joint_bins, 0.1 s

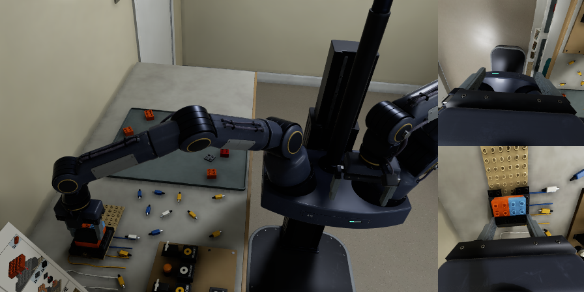R joints 39 50 -42 46 23 74 112, 375 -709 71, 0 0 -100, -1 100 0, 63. L joints -42 20 10 100 -16 77 58, 308 -21 264, 0 0 -100, 0 -100 0, 110. Torso joints 480. Base. Camera 945 -304 906, -77 -7 -64, -12 99 4

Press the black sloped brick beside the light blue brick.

128 128 128 128 128 128 128 123 128 128 128 128 128 128 128 255 128 128 128 128
